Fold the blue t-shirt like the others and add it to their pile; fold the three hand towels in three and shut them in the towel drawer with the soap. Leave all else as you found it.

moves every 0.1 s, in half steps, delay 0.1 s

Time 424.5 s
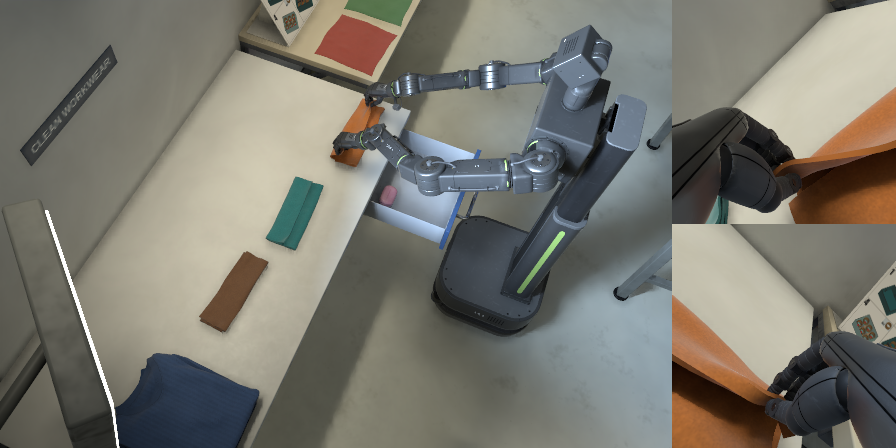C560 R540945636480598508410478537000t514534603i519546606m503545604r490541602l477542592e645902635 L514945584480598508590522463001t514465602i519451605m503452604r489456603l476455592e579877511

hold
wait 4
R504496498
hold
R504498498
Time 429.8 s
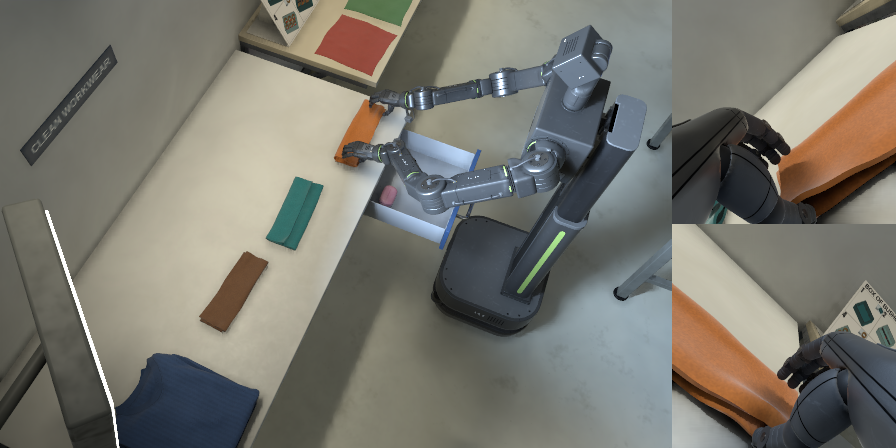C560 R547949633463592516415460534048t513509605i518569605m503569605r490570603l477572591e658911636 L525950579462591516585541465048t513491605i518430605m503431605r489430602l477428592e582885500

R509486496498500496500 L509484496498500494500
R510480494494500492500 L514476497495500489500
R509476490492502486500 L518472501493500483500
R502480484489502479500 L515478511491500478500
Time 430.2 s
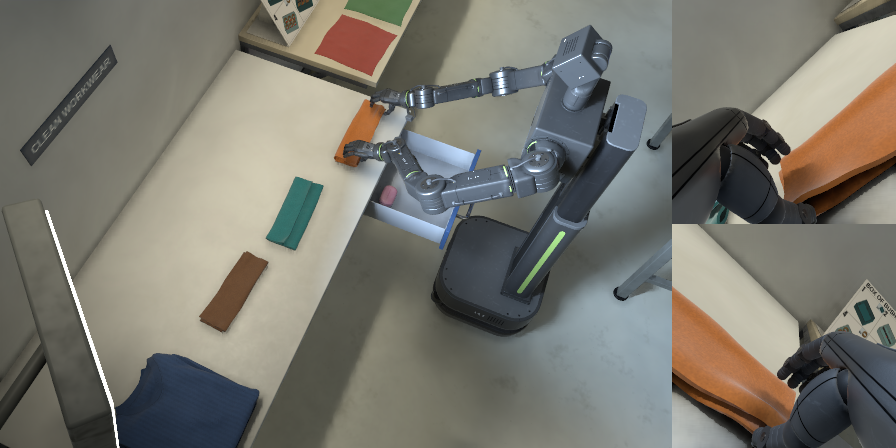C560 R548948633465593514414462535048t513509605i518569605m503569605r490570603l477572591e658911636 L526948579466593514586537465048t513491605i518430605m503431605r489430602l477428592e581884499

R494486479489500474500 L512488519489500472500
R487494479489500474500 L509494522489502474500
R486496482492498480500 L508496520492502480500
L506496515
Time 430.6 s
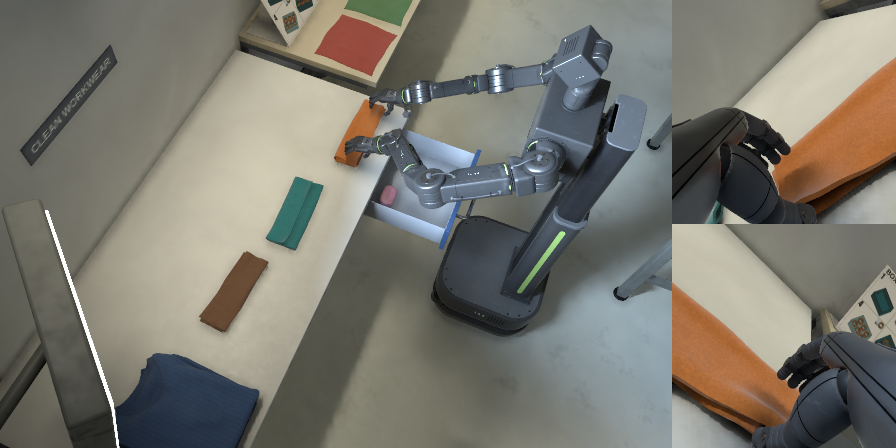C560 R548946630478597509410476537048t513509605i518569605m503570605r490570603l477572591e653908636 L528946582479597509590523463048t513491605i518430605m503431605r489430602l477428592e580879501

R497498493
hold
hold
hold
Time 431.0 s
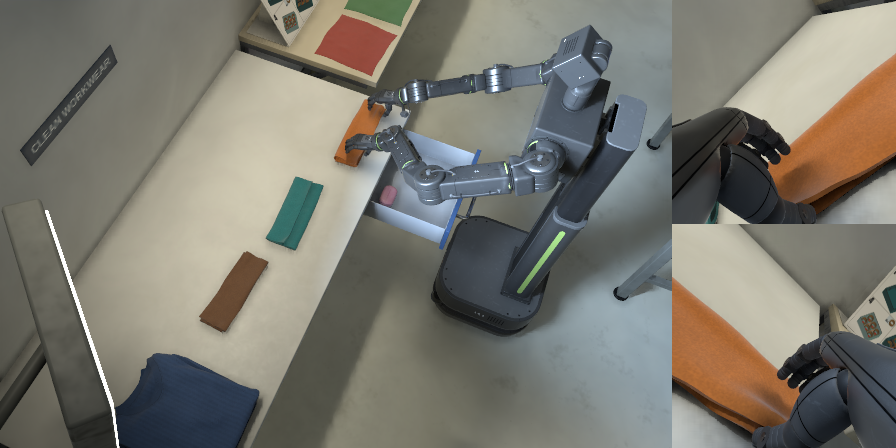C560 R547946629481598507409480537048t513509605i518569605m503570605r490570603l477572591e651907635 L529946583482598508591520462048t513491605i518430605m503431605r489430602l477428592e579878503

R500502500 L501506497
R500510500499502498500 L499512498499498498500
R500520500498502496500 L498524496498498496500e502504516
R498528501498500494500 L497532497498498494500
R498528501498500494500 L495532498
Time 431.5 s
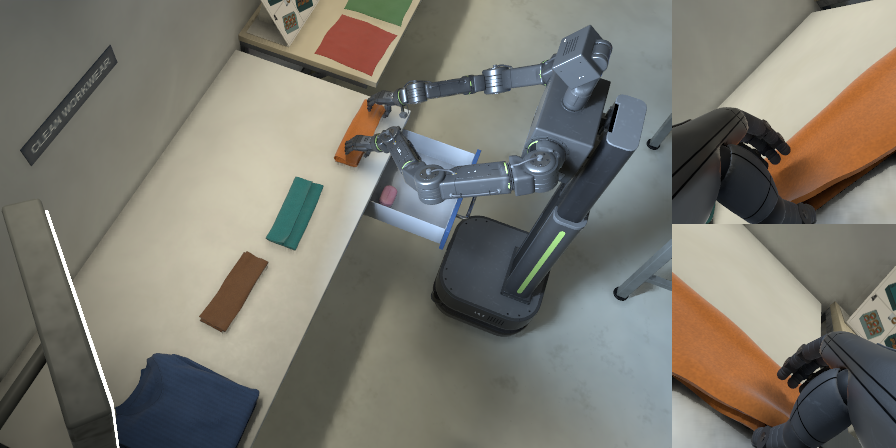C560 R547948629482598507409481538048t513509605i518569605m503570605r490570603l477572591e650907635 L528948583483598507591518463048t513491605i518430605m503431605r489430602l477428592e579879504

R498522501 L496526500497500497500
R499514498498500496500
hold
hold
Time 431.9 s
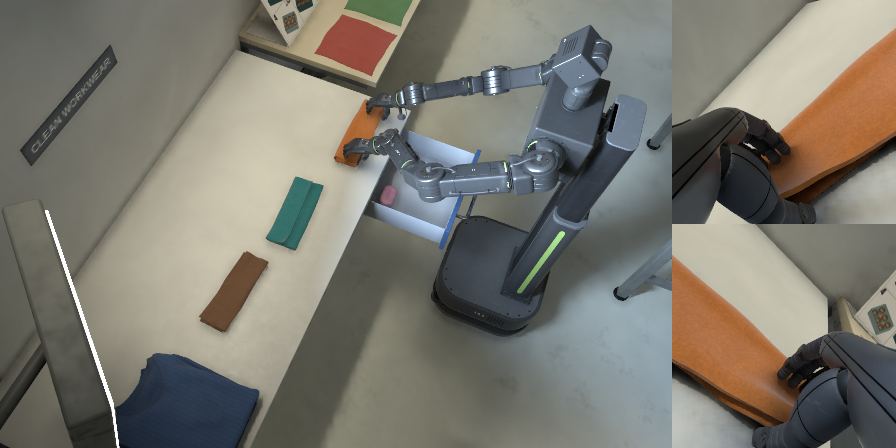C560 R546952629485599506409484538048t513509605i518569605m503570605r490570603l477572591e649907633 L527952583485599506591516463048t513491605i518430605m503431605r489430602l477428592e580880507

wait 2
L502500499
R503500501 L502502499
R502502499
R502504499 L502504499
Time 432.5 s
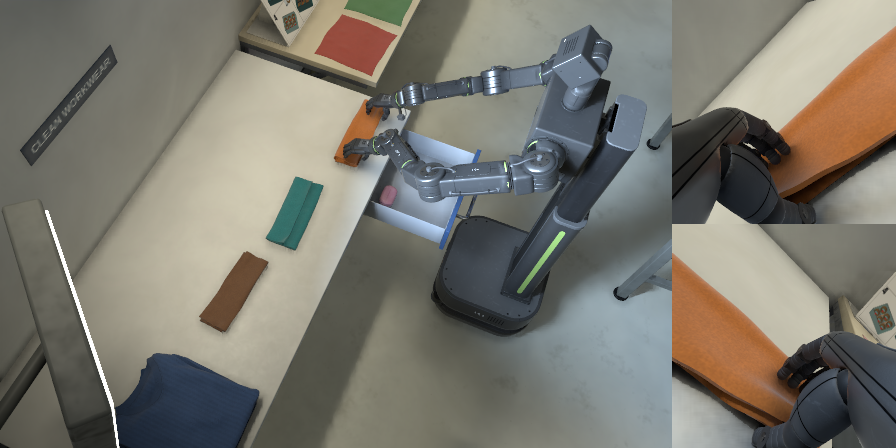C560 R546952629485599506409484538048t513509605i518569605m503570605r490570603l477572591e648907633 L527953583485599506591516463048t513491605i518430605m503431605r489430602l477428592e580880507

R502504499 L502504499
R502504499 L502504499
R502504499 L502504499
R500504500 L502504499i500501500m500499500
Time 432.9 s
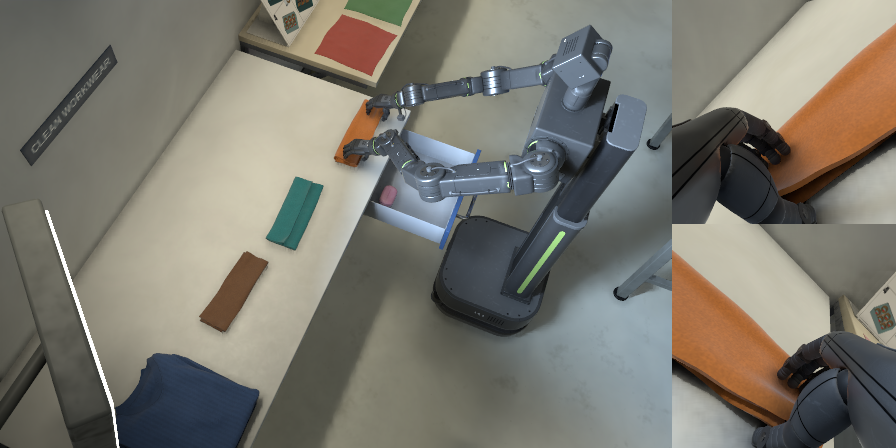C560 R546953629485599506409484538048t513509605i518569605m503570605r490570603l477572591e648907633 L527953583485599506591516463048t513491605i518430605m504431605r489430602l477428592e580881507

R500504500
hold
hold
hold
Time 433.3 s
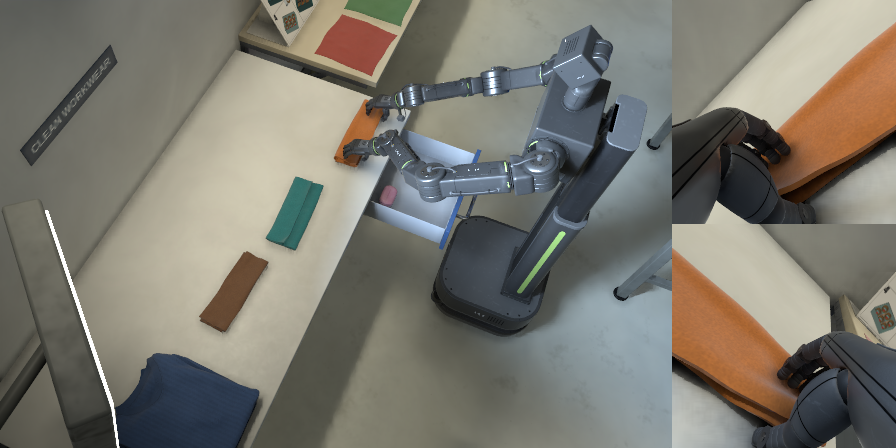C560 R546954629485599506409484538048t513509605i518569605m503569605r490570603l477572591e648907632 L527954583485599506591516463048t512491605i518430605m503430605r489430602l477428592e580881508

Rt500506500i500495500m500495500r500495500l500494500 Lt500495500i500505500m500505500r500505500l500505500
hold
Ri500495500m500495500r500495500l500494500 Li500505500r500505500l500505500
Rt500501500i500499500m501500500r500495500l500496500 Lt500496500i500505500m500504500r500504500l500504500
Rt500508499i500495500m500498500r500494500l500496500 Li500502500m500501500r500505500l500505500
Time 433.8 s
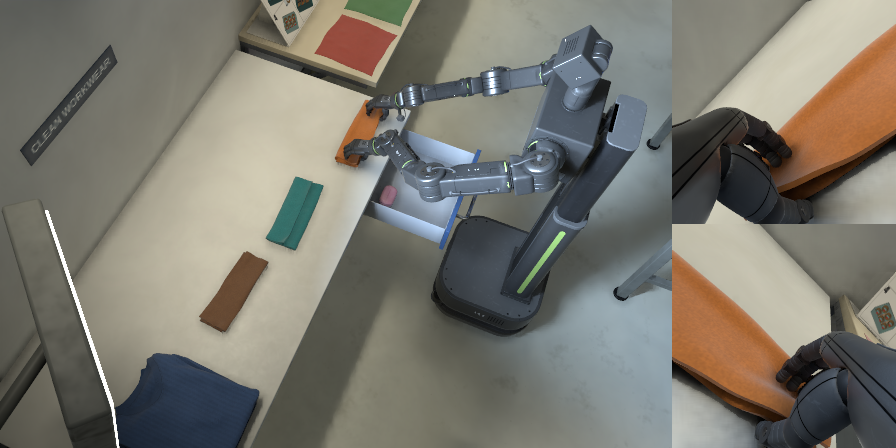C560 R546954629485599506409484538039t513515605i518565605m503565605r490565603l477566591e648907632 L527954583485599506591516463040t512487605i518434605m504435605r489435602l477434592e580881508

R504502500t501516496i500491498m500496499l500497500 Lt501489498i500506499m500503499r500505500
Rt501521495i500488498m500493499l500497500 Lt502481496i500510498m500505499r500505500l500504500
Ri500489498m500494499r500496500l500496500 Lt502480495i500512498m500506499
R502502499t500504500i500494500m500496500r500496500l500496500 L501502497m500505500r500504500l500504500
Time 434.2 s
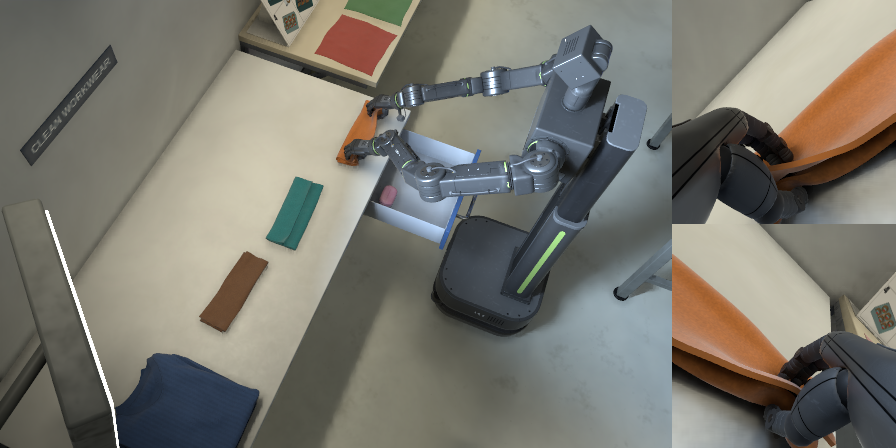C560 R546954629485599506409484538016t514531601i518557604m503561604r490560603l477561591e648907632 L527954583485599506591516463021t514474602i518441604m504439604r489440602l477439592e580881508

Rt500497501i500497500m500497500r500495500l500495500 Lt500497500i500505500m500504501r500505500l500505500
Rt499495502i500498500m500498501r500496500l500496500 Lt499503502r500505500l500505500
Rt499496502i500499500r500496500l500496500 Lt499506502i500501500r500504500l500504500
Rt500496501 Li500502500m500502500r500505500l500504500
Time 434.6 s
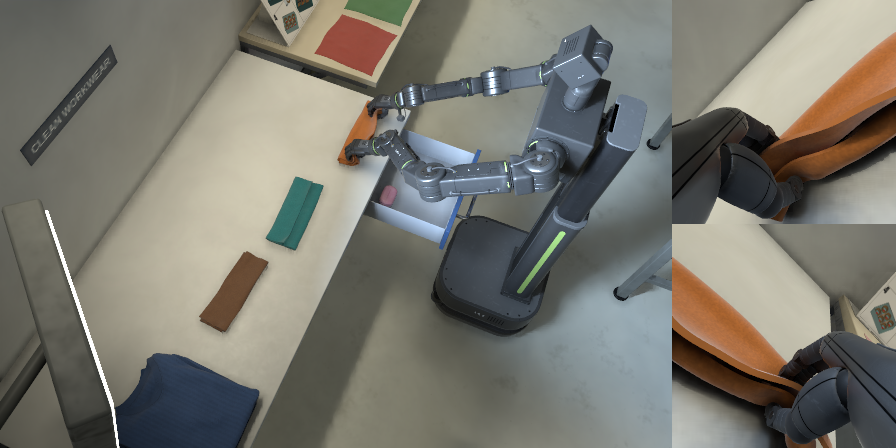C560 R546954629485599506409484538015t513529602i518555605m503558605r490555603l477556591e648907632 L527954583485599506591516463012t514469602i518445605m504443605r489445602l477444592e580881508

Rt500497501m500499500r500497499l500498500 Lt499504501i500501500
Lt499503501
Li500500501
Rt500498500i500500501 Lt499502501
hold
Lr500502500l500501500
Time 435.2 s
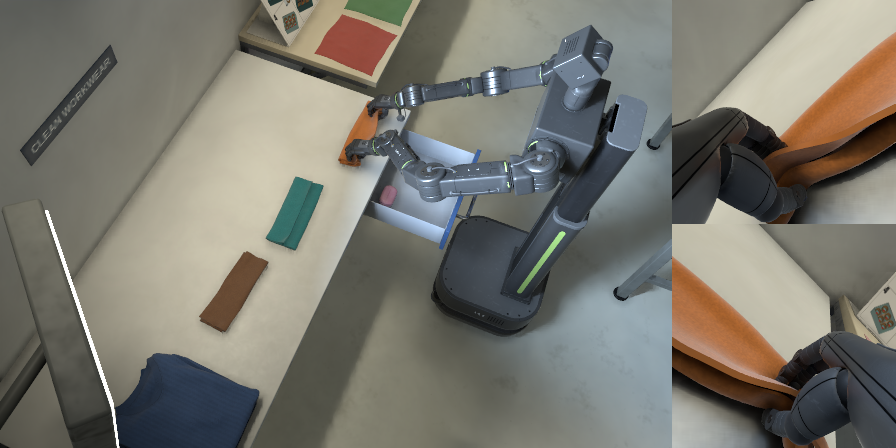C560 R546954629485599506409484538019t513525604i518555605m503557605r490552602l477553591e648907632 L527954583485599506591516463018t513476604i518446605m504445605r489448602l477448592e580881508

Rt500499501
Ri500501500
Rl500499500
Rt500506499i500497499m500498500r500498500 Lt500494499i500503499m500502500
Rt501514496i500493498m500496499 Lt501487497i500506498m500504500
Rt502520493i500490497m500494499 Lt502481493i499510496m500506498r500502499l500501500
Ri499490497m500494499l500499500 Lt501483494i499510497m500506499r500503499
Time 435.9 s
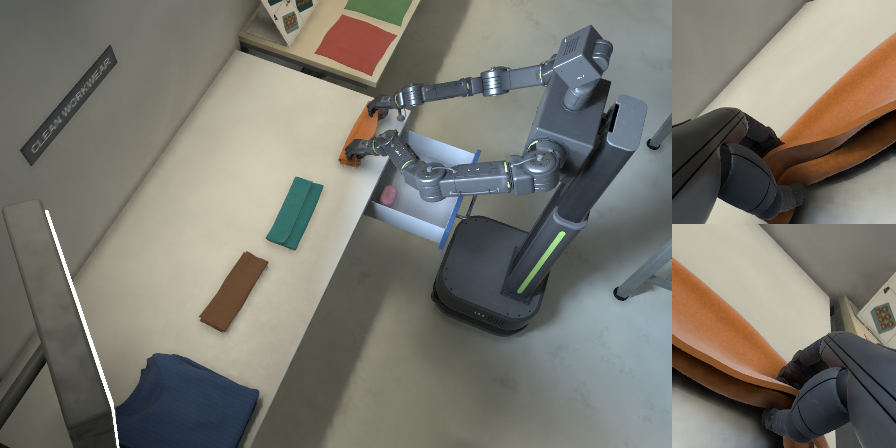C560 R546954629485599506409484538014t513528603i518554605m503556604r490551602l477553591e648907632 L527954583485599506591516463013t513472604i518447605m504446605r489449603l477449592e580881508

Rt501513495r500499500 Lm500506498l500502500
Rm500495499l500498500 L504502498
Rt502513495r500498500 Lt501487495i500511497m500506498r501503500
Ri500490497m500495498l500498500 Ll500501500
Rr500498500 L501504497
Rt502513494m501494498 Lt501486494l500501500
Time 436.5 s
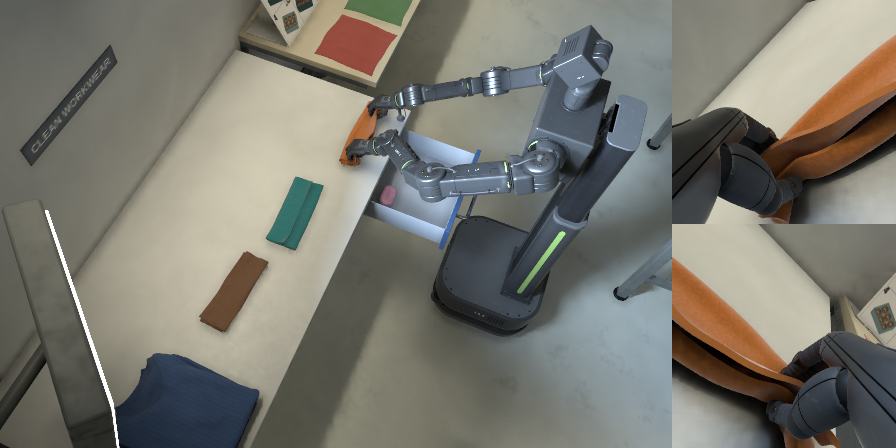C560 R546954629485599506409484538007t513533602i517552605m503553604r490549602l477550591e648907632 L527953583485599506591516463006t513467603i518448605m503448605r490452603l477451592e580881508

Li499511496m500506498
Lr500502499
hold
Ll500501500
Rt501514495r500499500 Lr500502500
Ri499489497
hold
Rt501514494r500498500l500499500
Rt502515493i500488496m500494498l500498500 Li500512496
R504500500 L503502497
R504492498501500502500 L505496496500498500500
R507480497502500506500 L507484495502498504500
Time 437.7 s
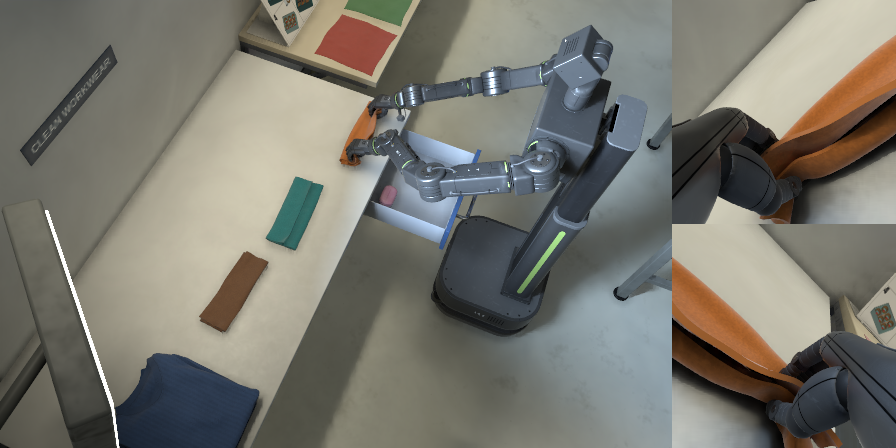C560 R546953629485599506409484538006t513533603i518552605m504552604r490548603l477548591e648907632 L527953583485599506591516463006t513467603i517448605m503449605r489452603l476453592e580881508

R514458492506500508500 L514464492506500508500
R523440486508500514500t501515494 L521446487508500514500t502486494r500502499
R528432480508500519500 L527436482508500519500
R537434474508500520500r500498499 L535436475508500519500
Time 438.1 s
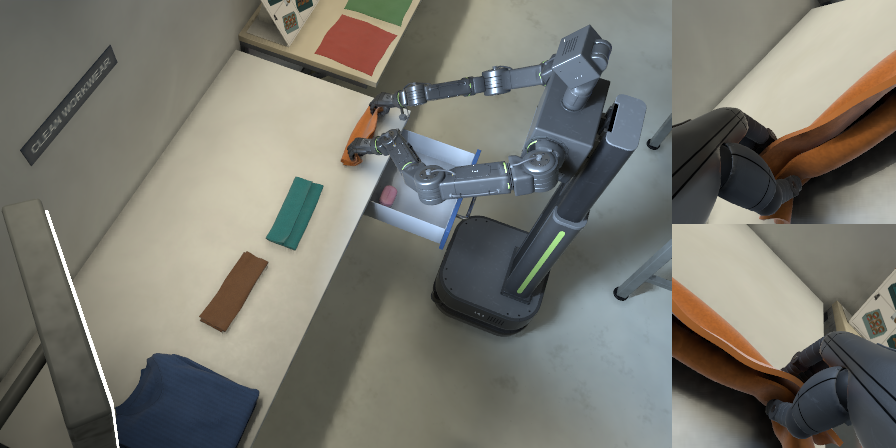C560 R547949628481598508409480537006t514533603i518552605m504551604r490548603l477548591e651908634 L529949582481598508591520463005t513467602i517449605m503449605r489453603l476453592e580880503

R545444467507500517500 L545442467507500517500e497484441
R555452460506500515500t501515494m500494498 L554450458506500515500m501506498e500484437
R565458452505500511500 L565458452505500513500e504488436
R571464447505500511500 L574466448505500511500e509494433
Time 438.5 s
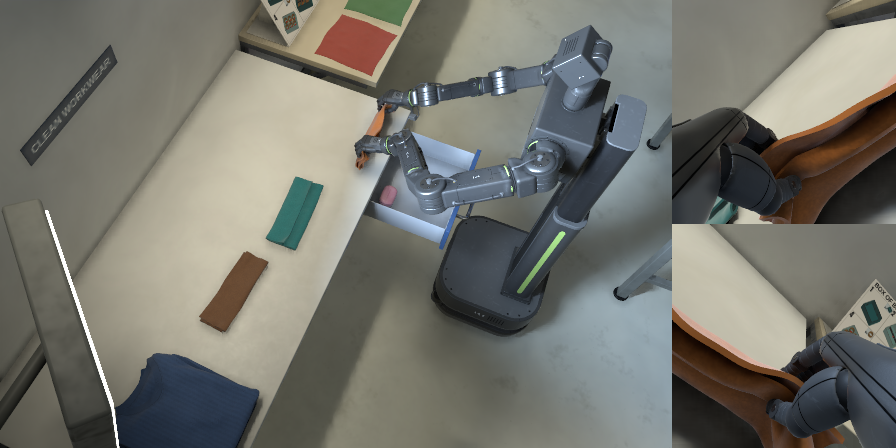C560 R553939623472595512412469536006t514534603i518552606m504552605r489547602l477548591e657911636 L534940578472595511588530464005t513466602i517448605m503449605r489453602l476453592e579877494

R577472445505500511500i499487496 L579472446504500509500e512498435
R579480446504500509500 L583480444504500509500e515502437
R581492445503500507500r500498500l500499500 L583490444e518506443
R581502445 L581502445e520510449
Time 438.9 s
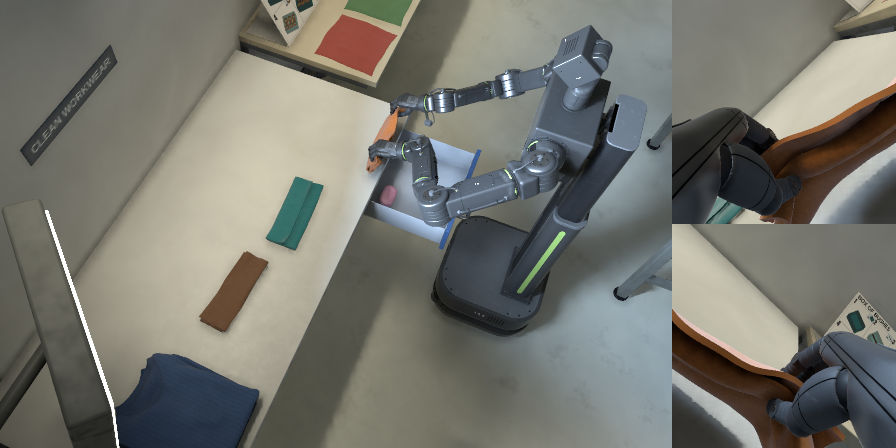C560 R564934615466593514414463535006t514534603i518552606m503552605r489547602l477548591e666915637 L546935569466593514586536465005t513466602i517448605m504449605r489453602l476453592e581877483

R582514443t501515493 L581512443e520512455
R581522445e557532475 L577520445
R575528452e567540457 L572526449
R570536460m500493498e571540447 L566534456
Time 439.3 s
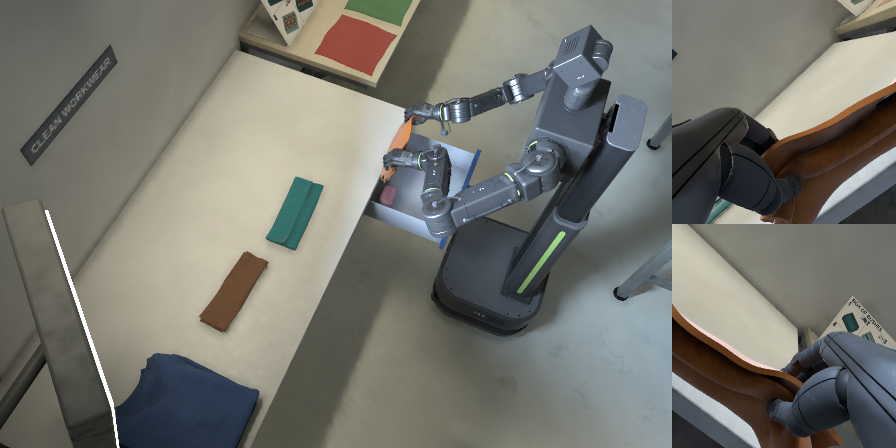C560 R577935607464592515415461535006t514534603i518552606m503551605r489546603l477547591e674919635 L558936561465592515586538465005t513466602i517448605m504449605r489453602l476453592e584878475

R559544469499500498500e565532454 L558542468499500498500
R547554477498500496500e552520470 L550554475498500496500
R541566483498500494500t501516493i499486495 L540566481498500494500
R533576486498500494500 L531576485498500494500
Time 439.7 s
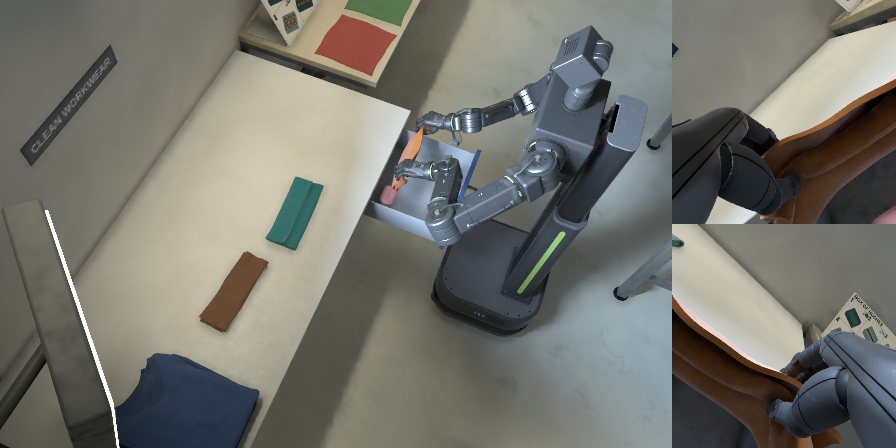C560 R586942601465593515414462535006t513534603i518552606m503551606r489546603l477547591e684924628 L567942555465593515586537465005t514466602i517448605m504449605r489453602l476453592e587882471

R529580490498500494500 L524580490498500494500
R523576493498500496500r500498499 L517578495
R514562497498500496500 L513562499498500496500e508528519
R508544499 L509544501e502518516
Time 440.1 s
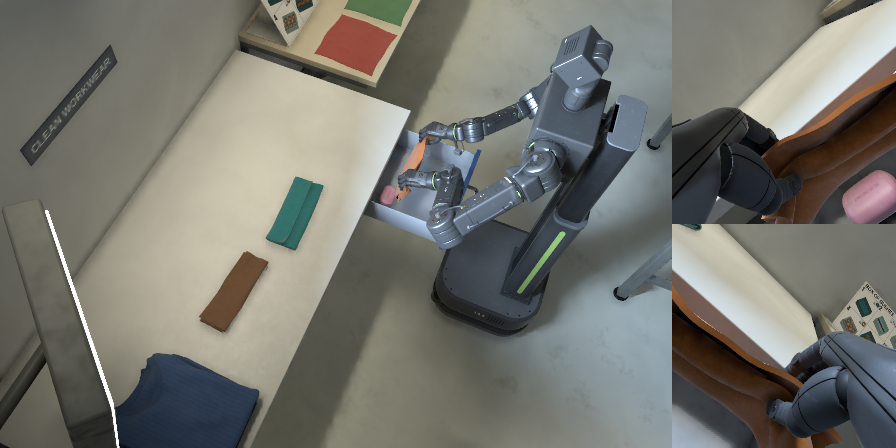C560 R591954599468594514413465535006t513534603i518552606m503551606r489546603l477547591e690925626 L571954553468594513587534465005t514466602i517448605m504449605r489453602l476453592e589888472

R504526500 L506524500
R503512501
hold
Rl500499500 L502500499
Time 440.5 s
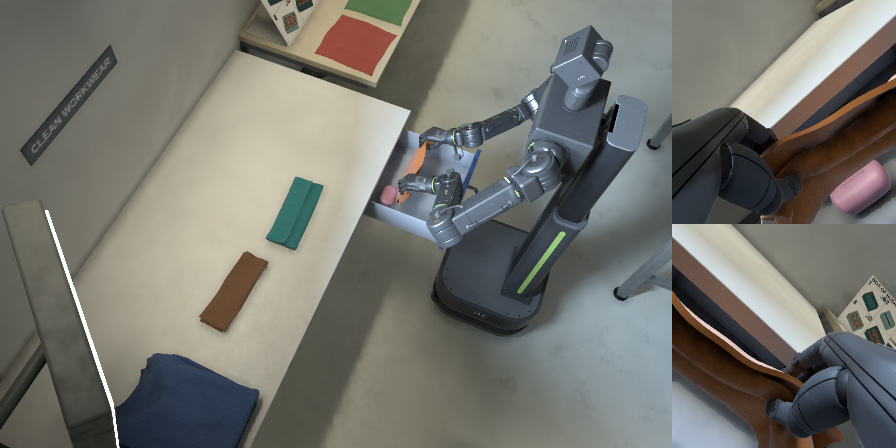C560 R591960599469594513413466535006t513534603i518552606m503551606r489546602l477547591e691926625 L572960553469594513587533465005t514466602i517448605m504449605r489453602l476453592e590890474

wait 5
R501500502
hold
hold
hold
R502504499 L503504501
R506510498499500498500 L506512500499500498500
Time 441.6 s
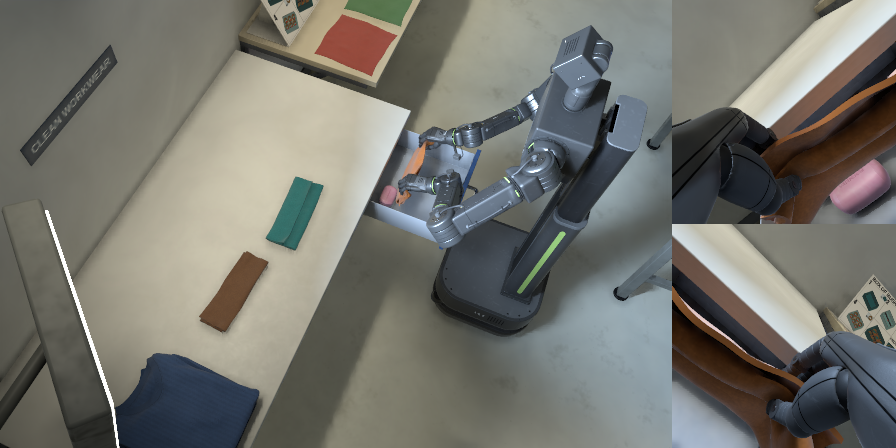C560 R591960599469594513413466536006t513533603i518552606m503551606r489546602l477546591e691926625 L572960553469594513587533465005t514466602i517448605m504449605r489453602l476453592e590890474

R511524495498500496500 L511526500498500496500
R515538494498500494500 L516538498498500494500
R519552492497500493500e505500496 L520550496498500494500
R520562492494500492500 L521558494497500493500t501486494
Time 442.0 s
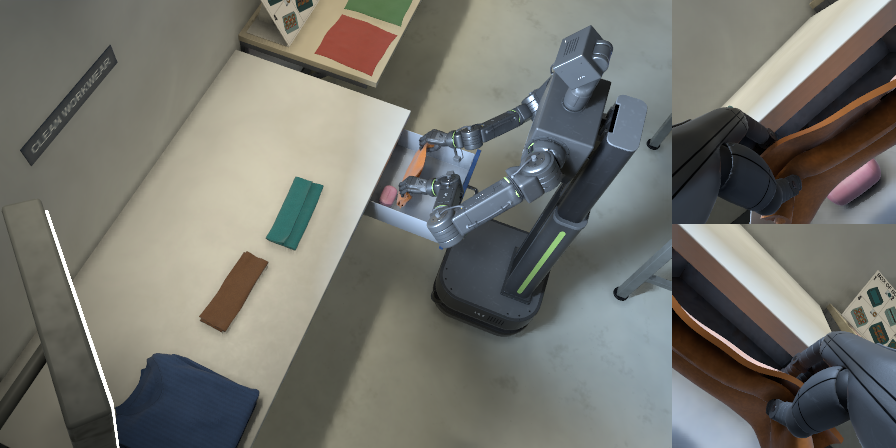C560 R593964599471595512412468536006t513533603i518552606m503551606r489546602l477546591e692926624 L574964553471595512588531464005t514466602i517448605m504449605r489453602l476453592e591892475

R523568493494500490500 L523564493496500491500l500501500
R521570494495500489500 L525566492495500487500e509524518
R521564494495500487500 L525564492495500487500e508522519
R519556494495500489500 L521556494495500487500e506518519
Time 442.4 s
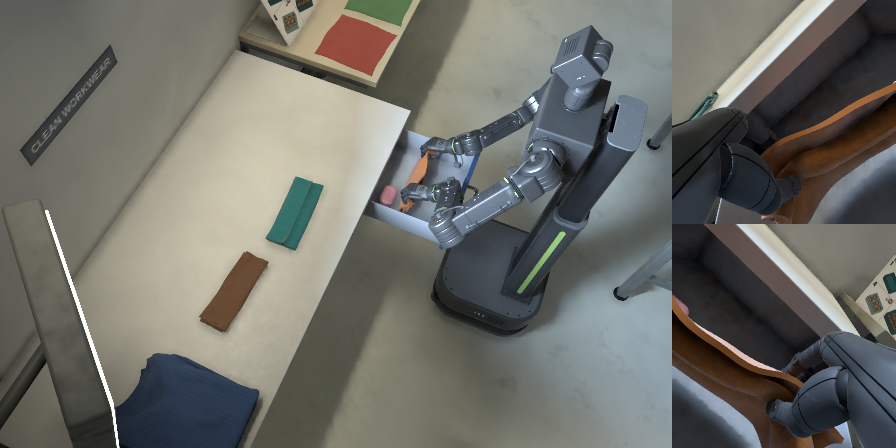C560 R596975597476597510411474537006t513533603i518552606m503550606r489546602l477546591e692926623 L577975552476597510590526464005t513467602i517449605m504450605r489454602l476453592e593896477

R516542496496500491500 L516544496r500502500
R509530496497500493500 L510530498497500493500
L506518498i500512496
L504508498
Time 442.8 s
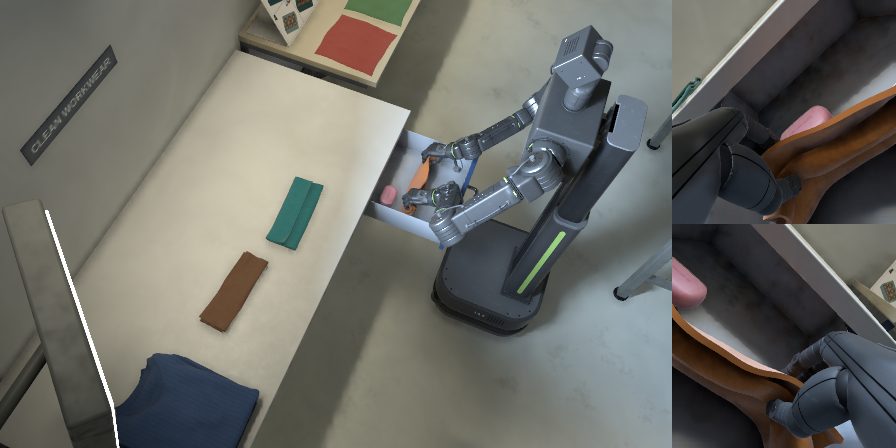C560 R598982597481598508409480537006t513533603i518551606m503550605r489546602l477546591e692927621 L580982551481598508591520463005t513467602i517449605m504450605r489454603l476454592e594899480

Lt501485494
Rt502517493 Lm500506498
hold
Li499512496
Lt501484494
R504502498 L502500499l500501500
R504504498499500498500m501494497 L502502499m500507497r500502499
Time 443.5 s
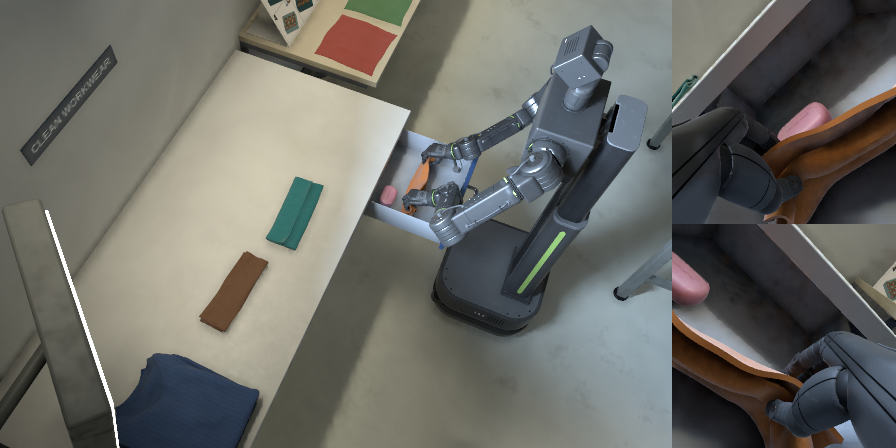C560 R598983596482598507409480537006t513533603i518551606m503550605r489546602l477546591e692927621 L580983551482598508591519463005t514467603i518449606m504450605r489455603l476454592e594899480

R506508498 L505506496499500498500i499513495
R507510497498500496500 L507508495498500496500t501483493
R508512494498500496500 L508510494496500495500
R508512494498500494500 L508510494496500495500
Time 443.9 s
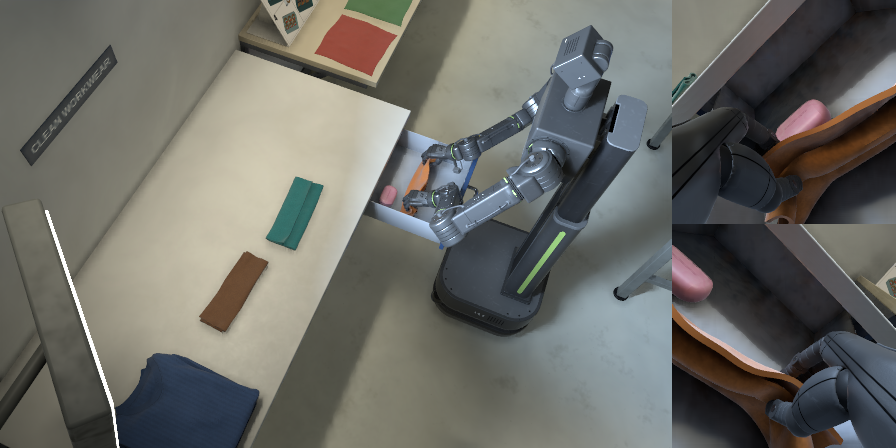C560 R599984596483598507409482537006t514533603i518551606m504550605r489546602l477546591e692927621 L580984550483598507591518463005t514467603i518449606m503450605r489455602l476455592e594899480

R509510496498500494500 L508512494
R509510496498502494500 L508512494498500496500
R509510496498502494500 L508512494498500494500
R509510496 L509512496498500494500
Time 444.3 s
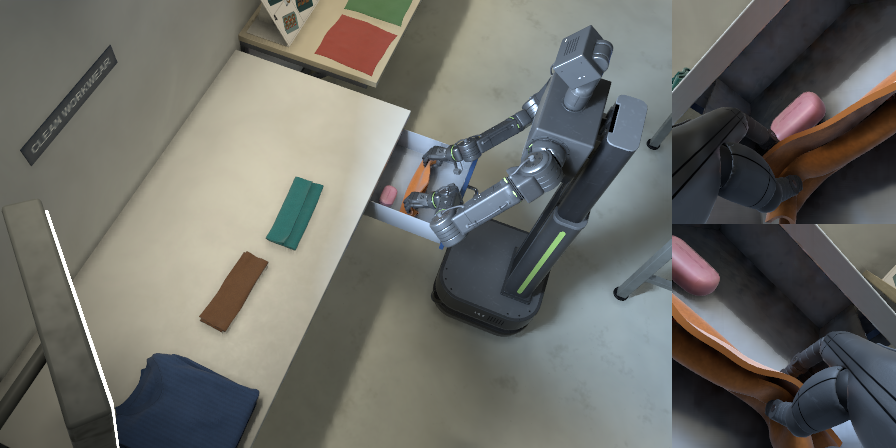C560 R600986595486599506409485538006t514533603i518551606m504550605r489546602l477546591e692927620 L582986549486599506592515463005t514467603i518449606m503450605r489455602l476455592e594900480

R509512496498500496500 L509512496498500494500
R509512496498500496500 L509512496
R509512496498500494500 L509512496498500496500
R509512496 L507512497498500496500
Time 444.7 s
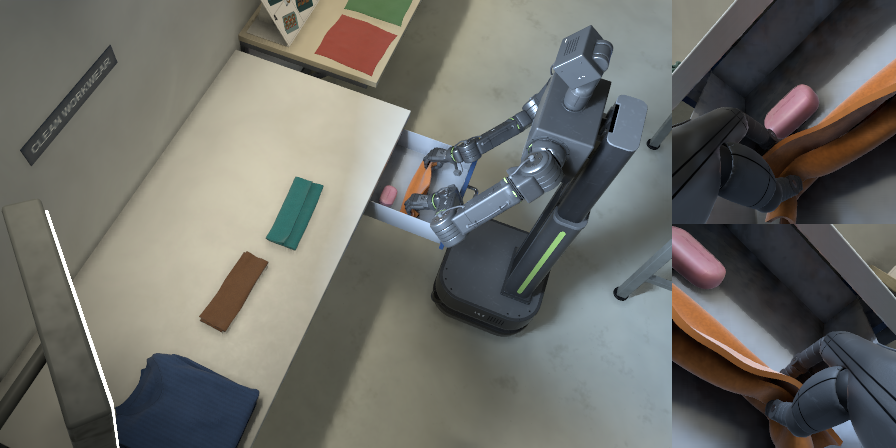C560 R601988595489599505408488538006t513533603i518551606m504550605r489546602l477546591e692927620 L583988549489599505592512463005t514467603i518449606m503450605r489455602l476455592e595900480

R507512497498500496500 L507514497498500496500
R507512497498500496500 L507514497498500496500
R507512497498500496500 L509514496498500496500
R507510497 L507510497498500496500
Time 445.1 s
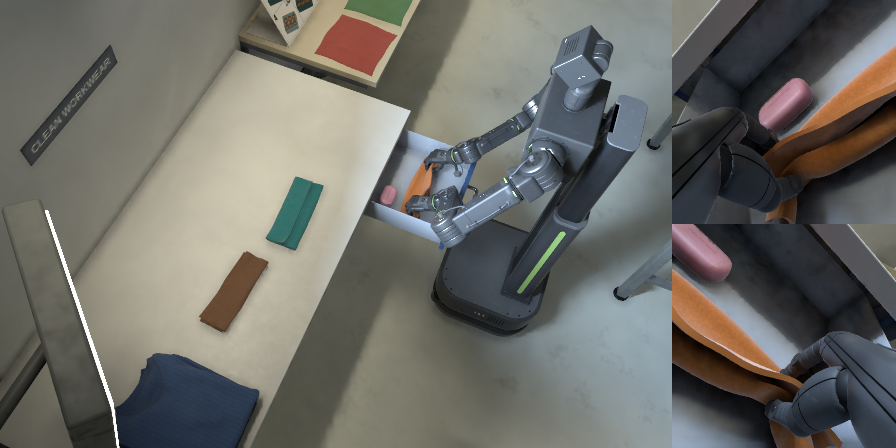C560 R602990594491600504408490538006t513533603i518551606m504550605r489546602l477546591e692928619 L584990548491599504592510462005t514467603i518449606m503450605r489455602l476455592e595901481

R507510497497500497500 L507508497
hold
hold
R503502501500500500500
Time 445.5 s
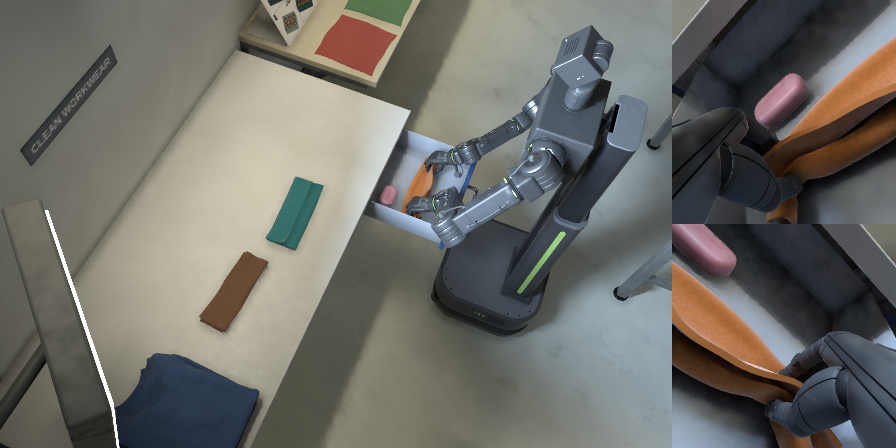C560 R603991594492600503408492538006t513532603i518551606m504550605r489545602l477546591e692928619 L585991548492600503592509462005t514467603i518449606m503450605r489455602l476455592e596902481

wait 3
R502498499t501517493i499488496m500495498l500501501 L502500499t501485494i499512496m500506498r501500500
R504496498t500504498i500499499m499504500r500509502l498509502 L502498499t500498499i500501499m500496500r500491502l498491502
R504492498t499483502i500515501m499517501r500520502l498522502 L502494499499500498500t499518502i500485501m500484501r500481502l498478502e493492503
R506490498502498499500t499471501i500524500m500520501r500529500l500527499 L504490498t499529501i500476500m501480500r500473500l501471499
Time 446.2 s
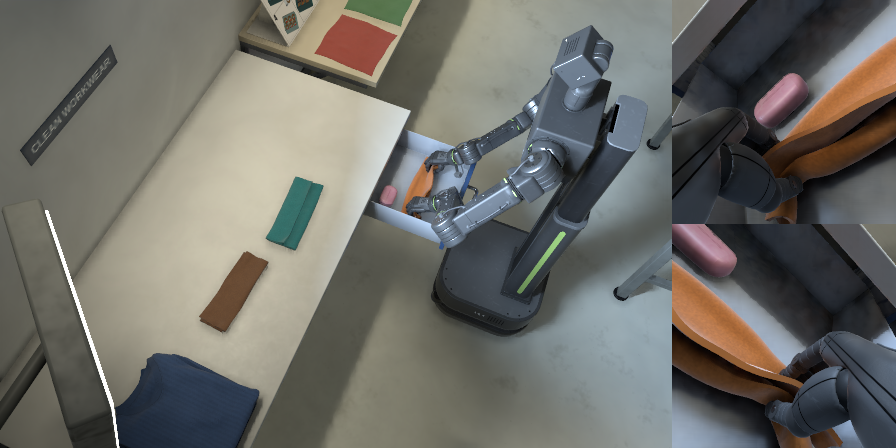C560 R604991593492600503408492538009t513532604i517553606m503552605r489550603l476551593e692928619 L585991548492600503592509462008t513468604i518448606m503448606r489451603l475449593e596902481

R504490498t500470500i500523499m500520500l501518498 Lt500530500i500476499m501480499r501480499l502480497
Rt500483499i500513499m500513499l502510498 L504492500t500517499i500486499m500486499l502489497
Rt500494499i500504499m500506499l501505499 Lt500506499i500496499m500493499r500494499
Li500501500m500498500l501498500
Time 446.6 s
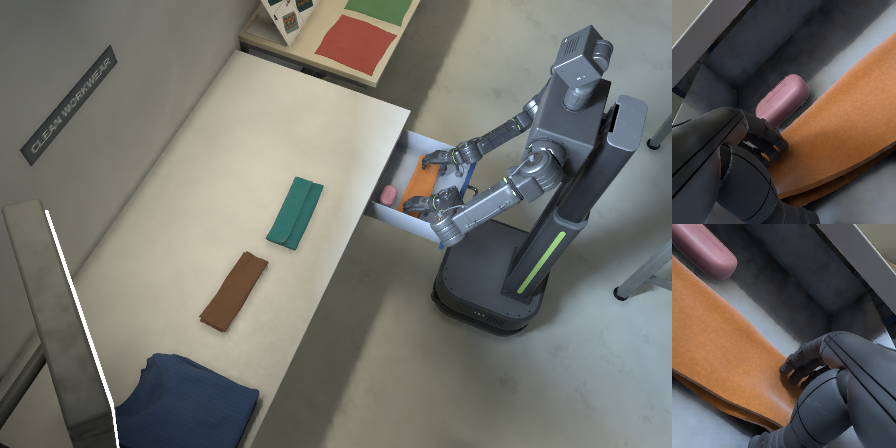C560 R604990593493600504408492538061t513503604i518576605m503575605r489576603l476575592e693927619 L586990548493600503592508462061t513497604i518423605m504425605r490427603l476424591e595901481

R503498501t500501500i500499500 Ll501499500
hold
hold
hold
Re489498511
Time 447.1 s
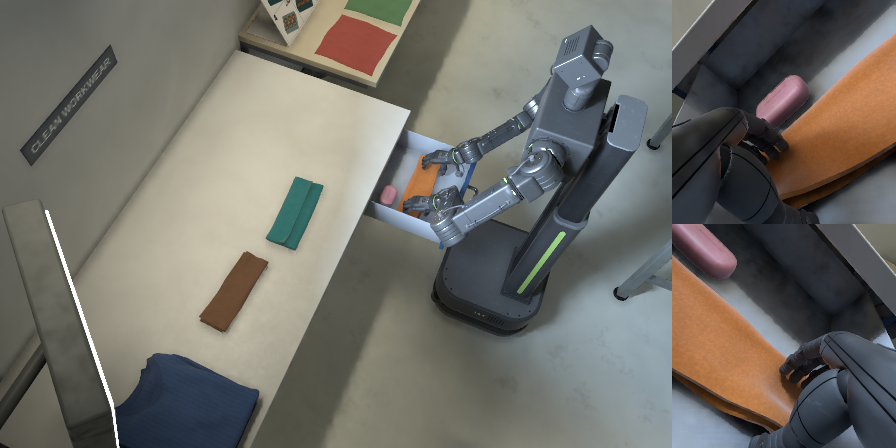C560 R604990593493600504408492537060t513503604i517576605m503576605r489576603l477576591e693927619 L586990548493600503592508462060t513497604i518425605m504424605r489424602l477423591e595900481

R501498497e470488538
Re446476563
Re426464578
Re414456581
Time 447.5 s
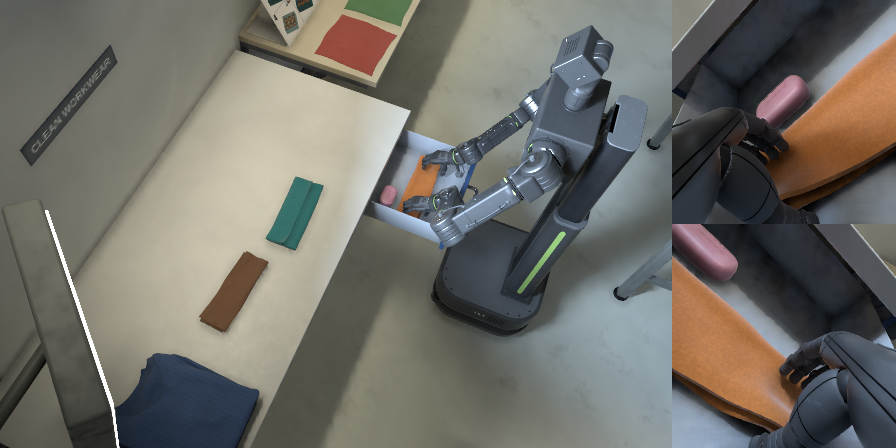C560 R604990593492600504408491537060t513503604i517575605m503576605r489576603l477576591e689926624 L586990548493600503592508462060t513497604i518425605m504424605r489424602l477423591e595900481

R502500504499500498500e406448575
R504500505e401444564
Re396438553
Re393434539
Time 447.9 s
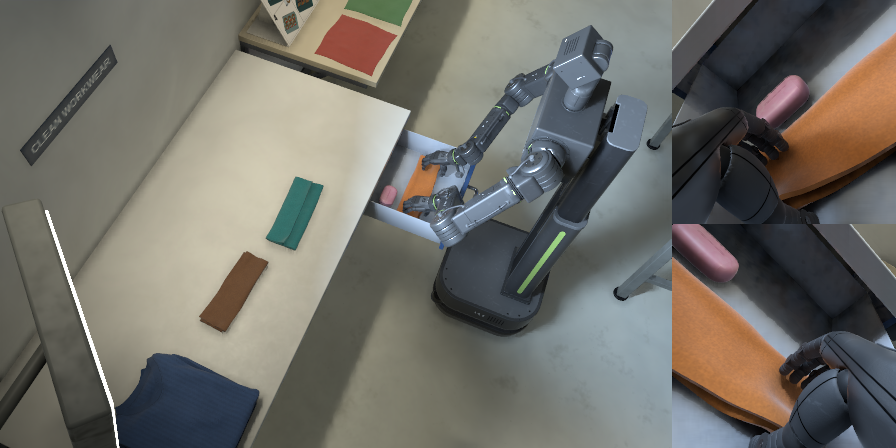C560 R604990593492600503408491537060t513503604i517575605m503576605r489576603l477576591e676919635 L586990548493600503592508462060t513497604i518425605m504424605r489424602l477423591e595900481

Re390432526
Re387428514
Re385426499
Re385422484
